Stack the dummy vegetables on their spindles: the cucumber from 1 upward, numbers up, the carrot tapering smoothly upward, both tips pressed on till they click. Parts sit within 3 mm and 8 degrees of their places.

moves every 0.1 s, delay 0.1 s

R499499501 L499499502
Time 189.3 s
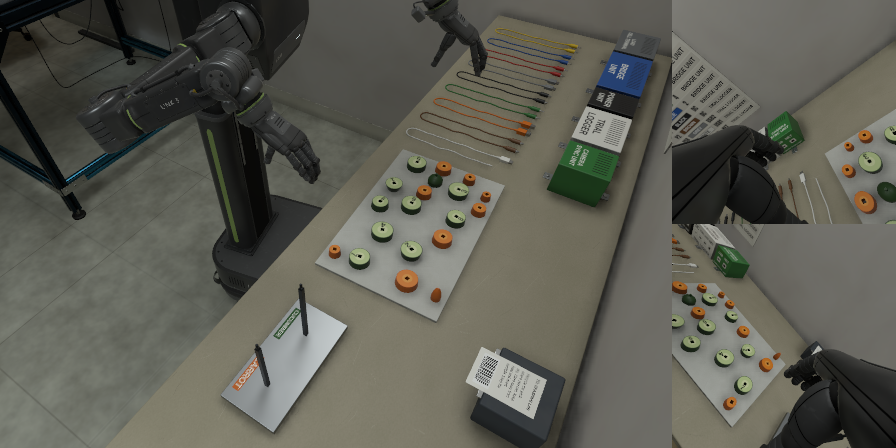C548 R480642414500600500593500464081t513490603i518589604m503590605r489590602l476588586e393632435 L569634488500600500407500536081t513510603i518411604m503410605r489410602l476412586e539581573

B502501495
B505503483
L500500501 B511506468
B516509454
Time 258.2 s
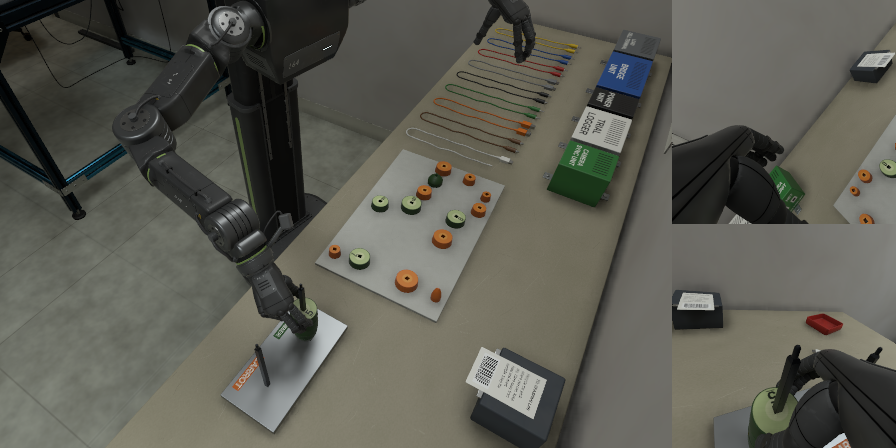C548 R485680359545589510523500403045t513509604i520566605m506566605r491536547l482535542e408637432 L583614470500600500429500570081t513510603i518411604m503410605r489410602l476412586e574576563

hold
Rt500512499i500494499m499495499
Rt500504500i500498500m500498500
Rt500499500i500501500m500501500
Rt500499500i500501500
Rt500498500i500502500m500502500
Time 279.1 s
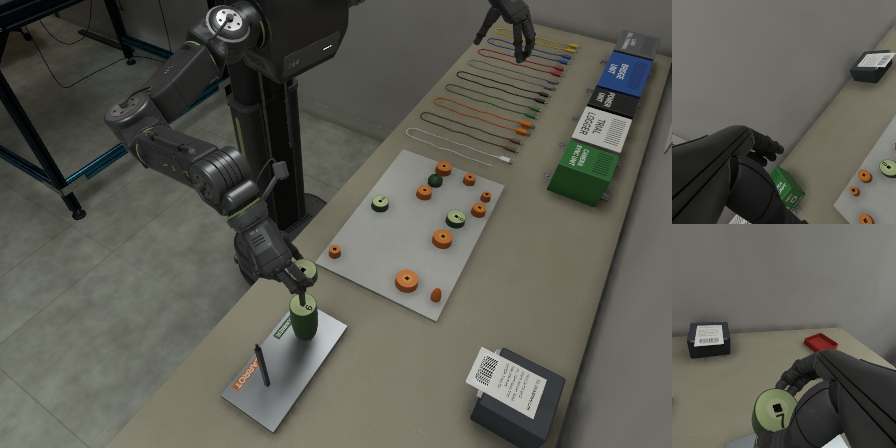C548 R486654361546588512525500403041t513511604i520565605m505565605r491536547l482535542e407631431 L583614470500600500429500570081t513510603i518411604m503410605r489410602l476412586e574575563

R498501499
hold
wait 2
R500500501500498501500
R500501500500497501500
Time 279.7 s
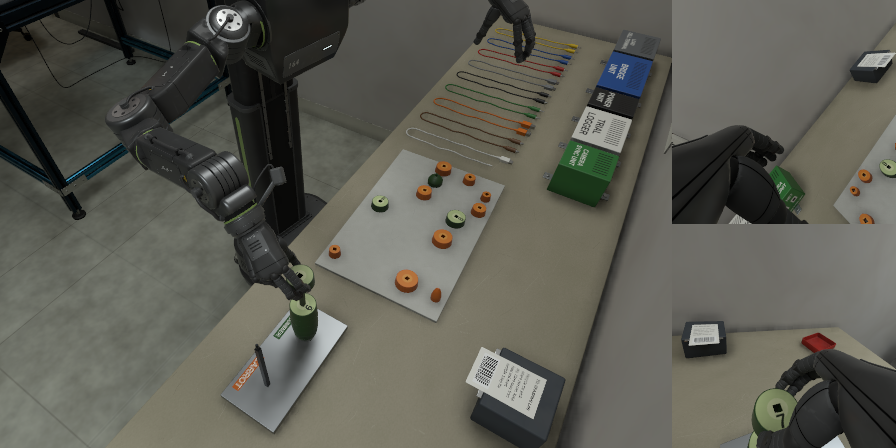C548 R485655360546588511524500403041t513511604i520565605m505565605r491536547l482535542e408631431 L583614471500600500429500570081t513510603i518411604m503410605r489410602l476412586e574575563

R500505501
R501508501500498500500
R500511502
R500512502
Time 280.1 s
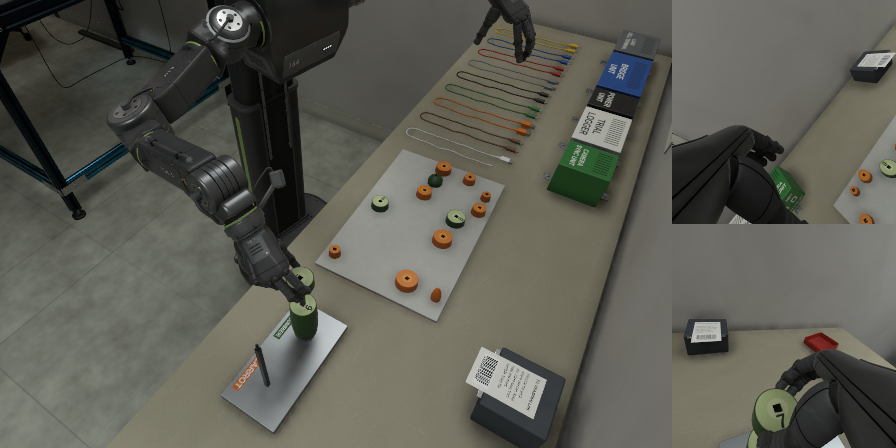C548 R485656359545589513527500404041t513511604i520565605m505565605r491536547l482535542e408632431 L583614470500600500429500570081t513510603i518411604m503410605r489410602l476412586e574575563

R500516502
R500520502
R500525501e500504501
R500529501
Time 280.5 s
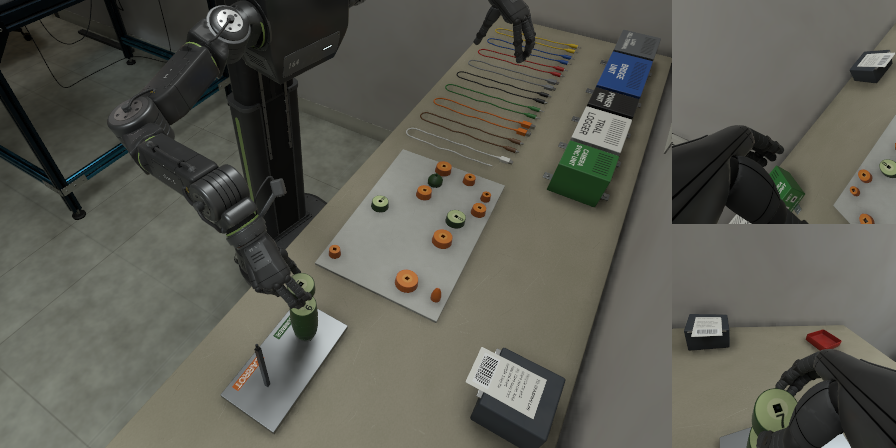C548 R485661360545588513527500404041t513511604i520565605m505565605r491536547l482535542e408633431 L583614471500600500429500570081t513510603i518411604m503410605r489410602l476412586e574575563

R500526501
R500520502
R500512502
hold
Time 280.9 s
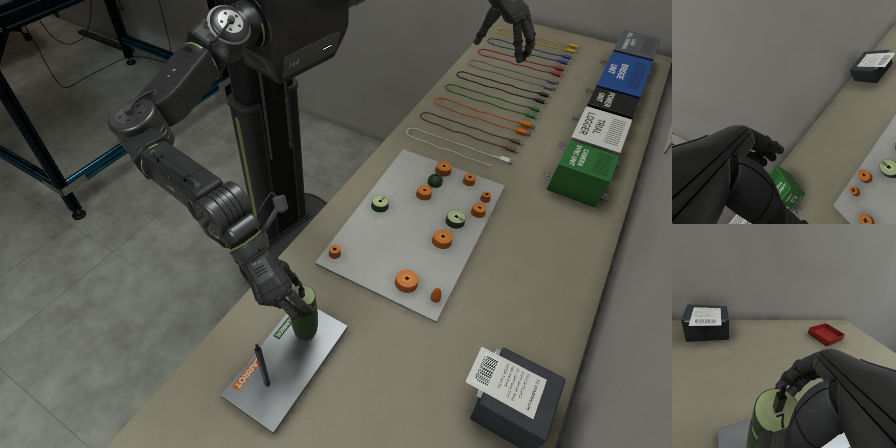C548 R485670359545588513527500404041t513511604i520565605m505565605r491536547l482535542e408634432 L583614471500600500429500570081t513510603i518411604m503410605r489410602l476412586e574575563

hold
hold
hold
Rt500507499i499496499m500496499
Rt499500500i500499500m500499500
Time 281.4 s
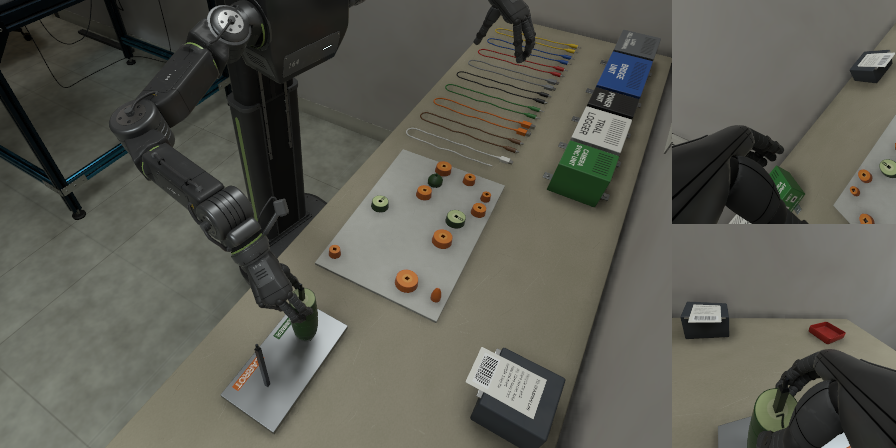C548 R485672359545588513527500404041t513511604i520565605m505565605r491536547l482535542e408635432 L583614471500600500429500570081t513510603i518411604m503410605r489410602l476412586e574575563

Rt500499500i500501500m500501500
Rt500499500i500502500m500502500
Rt500499500i500503500m500503500
Rt500498500i500503500m500503500
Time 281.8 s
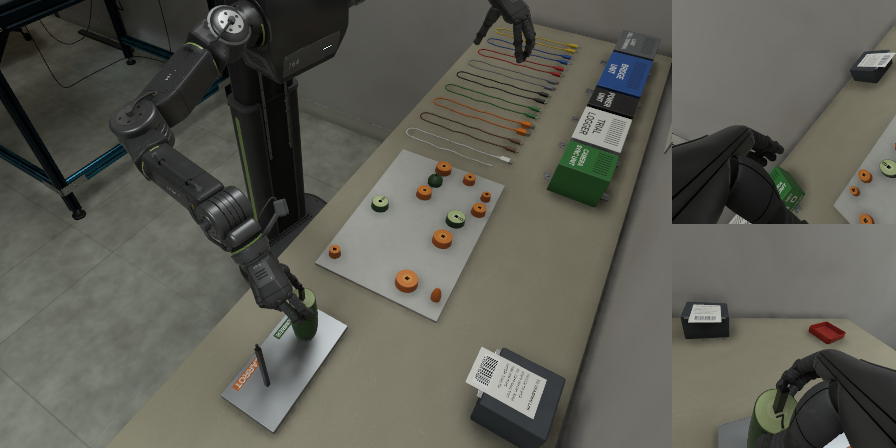C548 R485672359545588513527500404045t513509604i520567605m505567605r491536547l482535542e408635432 L583614470500600500429500570081t513510603i518411604m503410605r489410602l476412586e574575563

Rt500493500i500508500m500508500r500500502l500499503
Rt500494500r500499503
Rr501498504l500498505
Ri500502500r500499504l500499502
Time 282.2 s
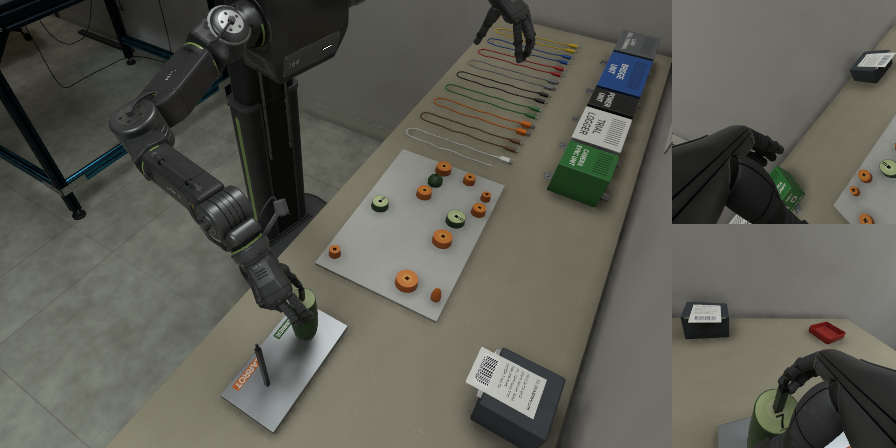C548 R485672359545588513527500404059t513503605i520574605m505575605r491535549l482534545e408635432 L583614471500600500429500570081t513510603i518411604m503410605r489410602l476412586e574575563

R500494502m500501500r500500503l500500501
R500486502r500500503l501500501
R500472501
R500458501r500500502
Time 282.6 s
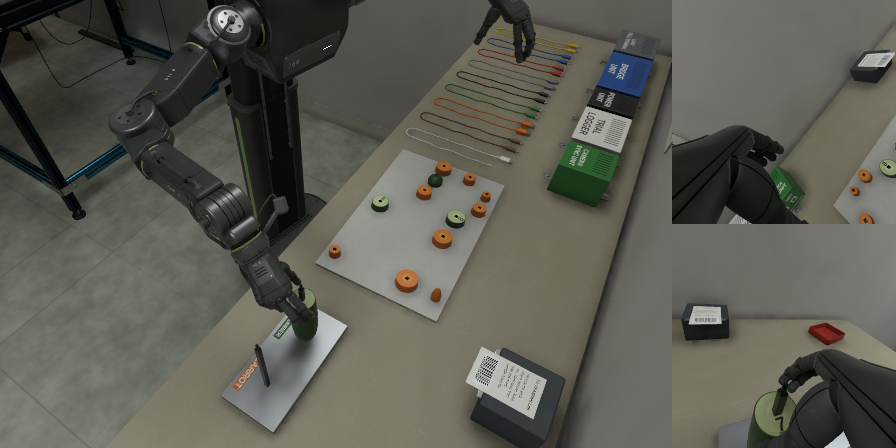C548 R485669359545588513527500404061t513503604i520575605m505576605r492534554l482533547e408634432 L583614470500600500429500570081t513510603i518411604m503410605r489410602l476412586e574575563

R506451507500499500500l500500501
R517452517500496500500r500500501l500500501
R530462529500493500500l500500501
R543477539500489500500l500500501
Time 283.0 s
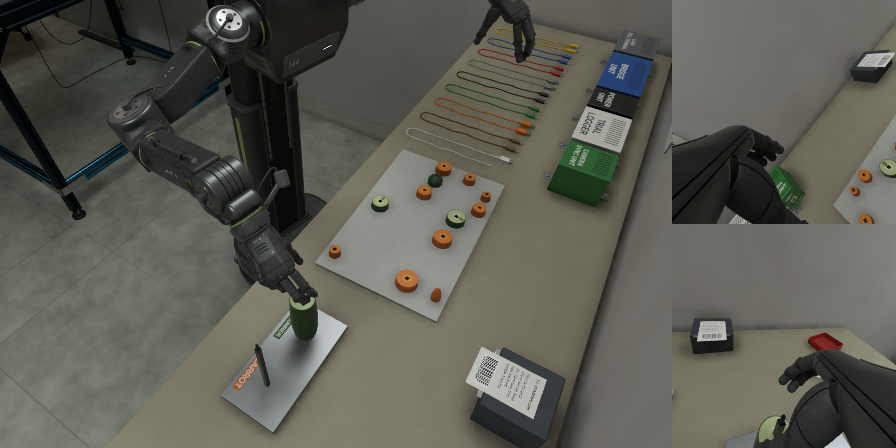C548 R488655362545588514529500404061t513502604i520576605m505576605r492534555l482533549e409632431 L583614471500600500429500570081t513510603i518411604m503410605r489410602l476412586e574575563

R550490545500486500500l500500501
R554498548500483500500e522505493
R555503550500481500500
R556506550500479499500
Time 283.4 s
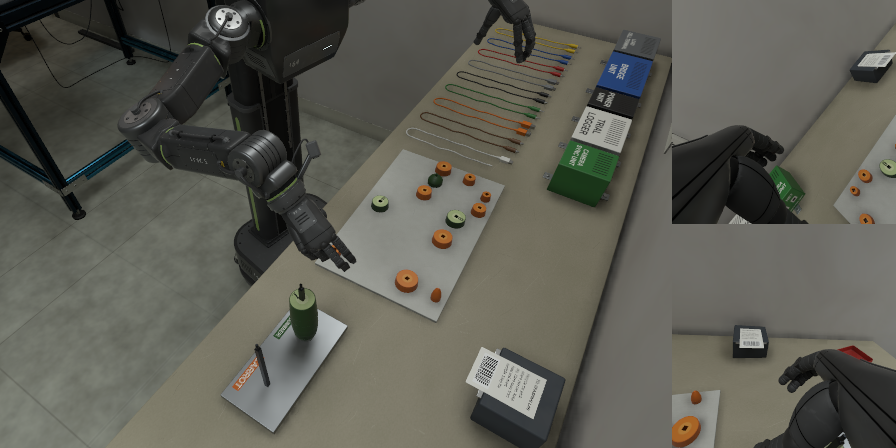C548 R504652375541589520543500410061t513502604i520576605m505576605r492534555l482533550e414632429 L583614471500600500429500570081t513510603i518411604m503410605r489410602l476412586e574575563

R556510550500479499500
R556512550500478499500
R555515549500477500500
R555518549500477500500
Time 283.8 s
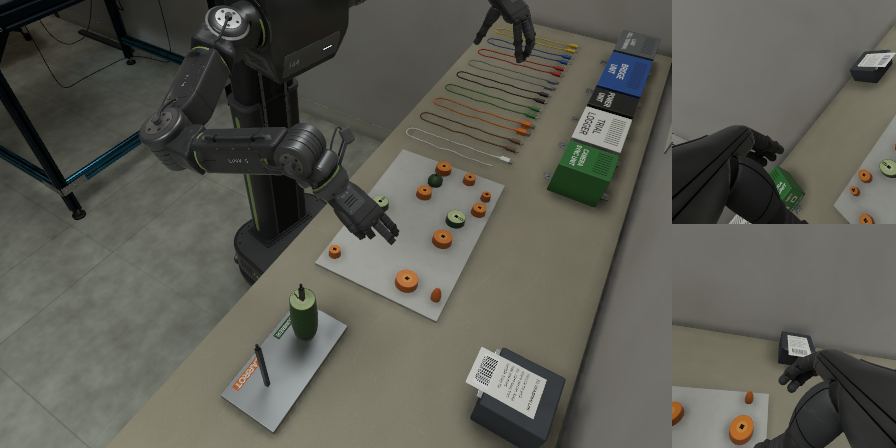C548 R522655391536588530563500422061t513502604i520575605m505576605r492534555l482533550e423636427 L583614471500600500429500570081t513510603i518411604m503410605r489410602l476412586e574575563

R554521548500477500500
R553524548500477499500
R553526547500477499500
R552528547500478499500e550514507
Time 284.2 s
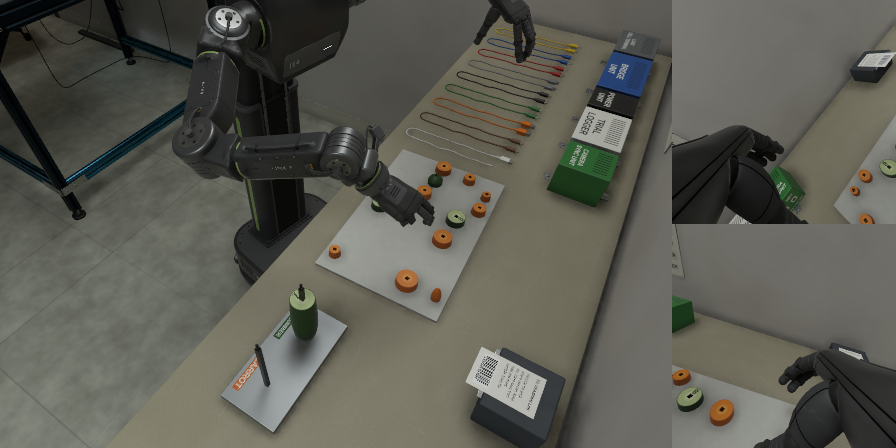C548 R539662406527589538581500441061t513502604i520576605m505576605r492534555l482533550e437641426 L583614471500600500429500570081t513510603i518411604m503410605r489410602l476412586e574575563

R552529547500478500500
R552529546500479500500
R551530546500480500500
R550532545499482499500
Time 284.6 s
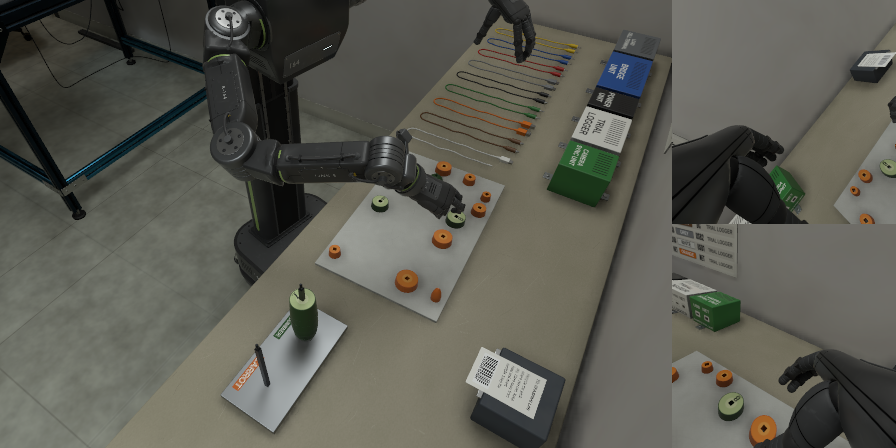C548 R556672420517588544593501463061t513502604i520575605m505576605r492534555l482533550e453645429 L583614471500600500429500570081t513510603i518411604m503410605r489410602l476412586e574575563

R544537541499484499500
R535543533499486499500
R524544523500490500500
R513539513500494500500
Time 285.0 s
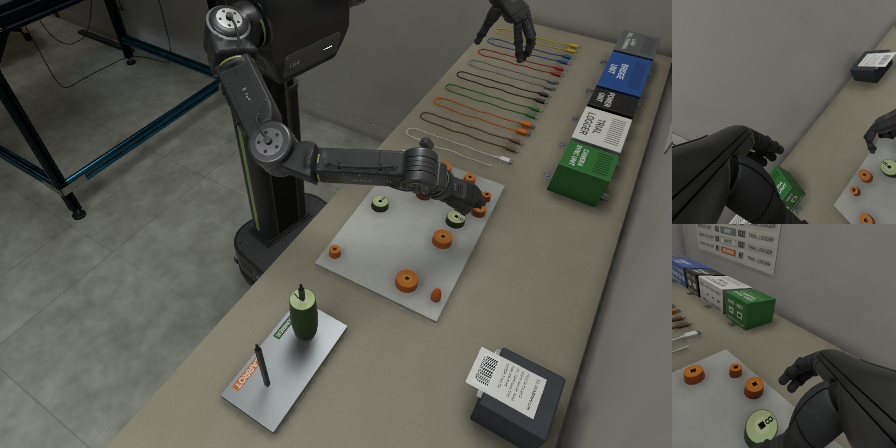C548 R570684432509588546598500480061t513502604i520576605m505576605r492534555l482533550e470650436 L583614471500600500429500570081t513510603i518411604m503410605r489410602l476412586e574575563

R505529506
R501517502
hold
R499502501
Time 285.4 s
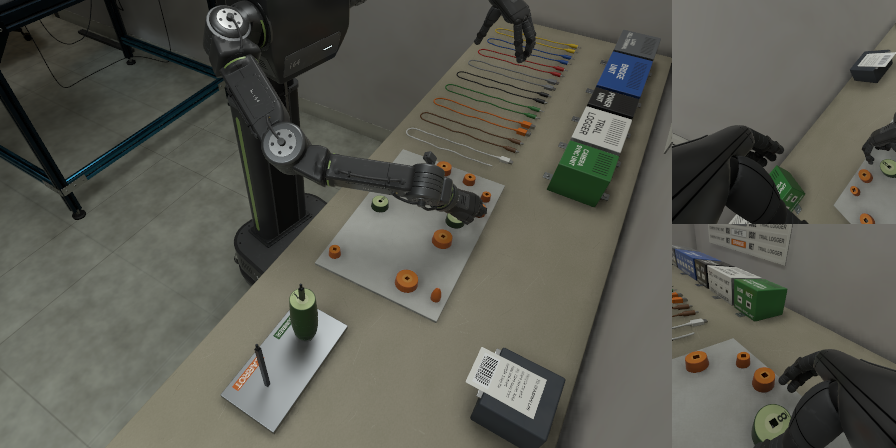C548 R572693435507588547599500484061t513502604i520575605m505576605r492534555l482533550e475653441 L583614471500600500429500570081t513510603i518411604m503410605r489410602l476412586e574575563

hold
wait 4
R497499500
hold
hold
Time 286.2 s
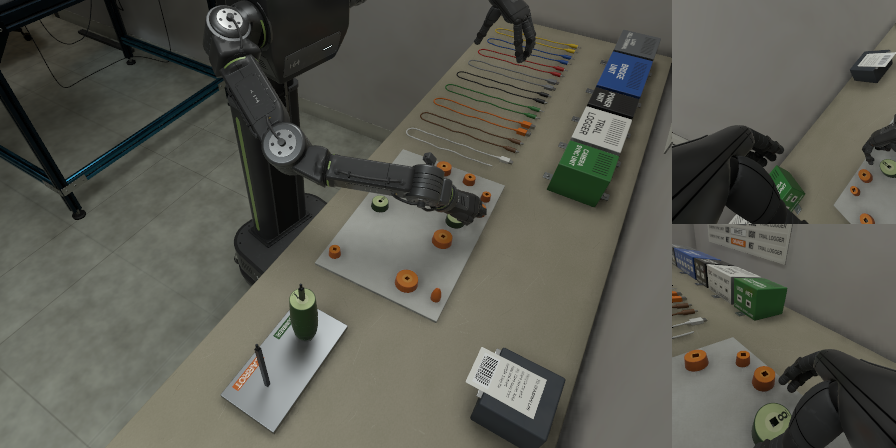C548 R572694435507588547599500484061t513502604i520575605m505576605r492534555l482533550e475654441 L583614471500600500429500570081t513510603i518411604m503410605r489410602l476412586e574575563

hold
R499499500
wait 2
R499508501t500503500i500497500m500497500
R499516501t500505500i500494500m500495500
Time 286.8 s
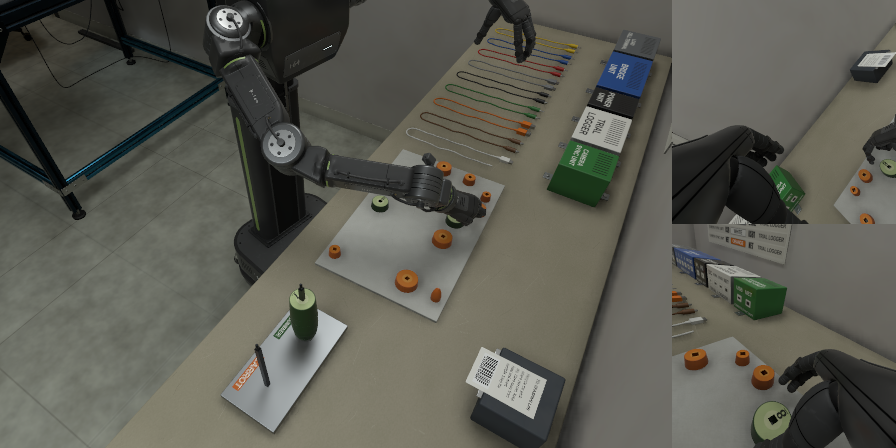C548 R572694434507588547599500484061t513502604i520575605m505576605r492534555l482533550e475654441 L583614471500600500429500570081t513510603i518411604m503410605r489410602l476412586e574575563

R499519501t500505500m500495500
R499515501t500505500i500494500m500495500
R499509501t500505500i500495500m500495500
Rt500504500i500495500m500495500
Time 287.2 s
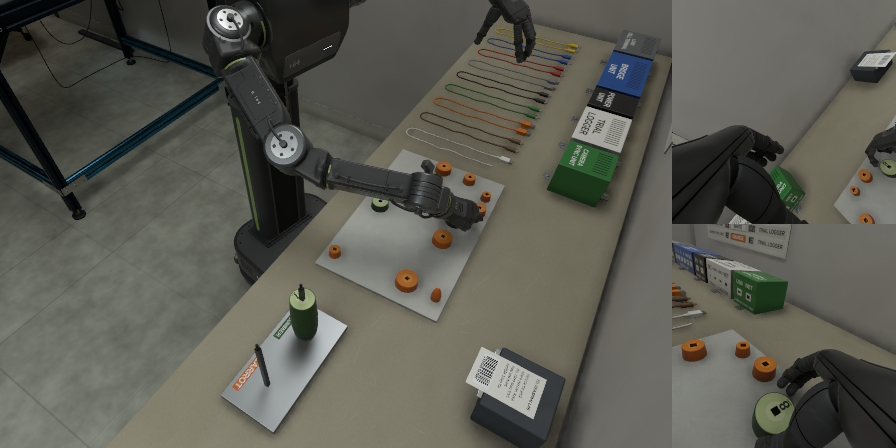C548 R572699434507588547599500484050t513508604i520569605m505570605r492534555l482533550e476655443 L583614471500600500429500570081t513510603i518411604m503410605r489410602l476412586e574575563

Rt500504500i500495500m500495500
Rt500504500i500495500m500495500
R499500501t500499500i499500500m500495500
Rt500502500i499499500m500499500
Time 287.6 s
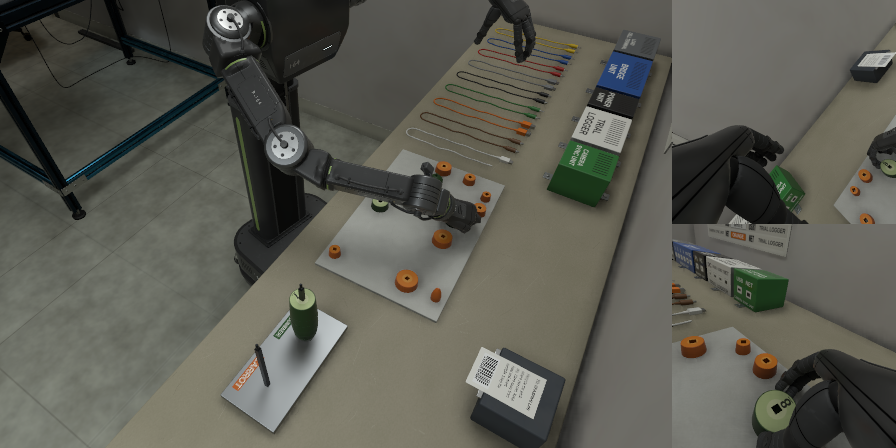C548 R572700434507588547599500484041t513511605i520564605m505565605r492534555l482533550e476656443 L583614471500600500429500570081t513510603i518411604m503410605r489410602l476412586e574575563

Rt500509499i499497499m500498499r500500499l500500499
Rt501515498i500494499m500496498r500500497l501500498
Rt500515498i500494499m500495498
Rt500515498i500492499m500493499l501500498
Ri499492499m500493499r500500498l500500498
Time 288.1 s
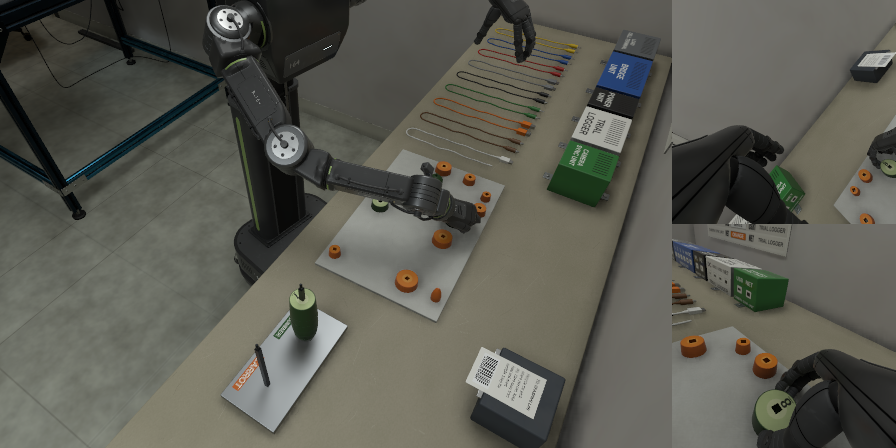C548 R572700434507588547599500484039t513512604i520564605m505564605r492534553l482533548e476656443 L583614471500600500429500570081t513510603i518411604m503410605r489410602l476412586e574575563

R499498501r500500498
R499493501t501514498r500500498l500500498
R498486501
R497473500r500500498l500501498e495489491
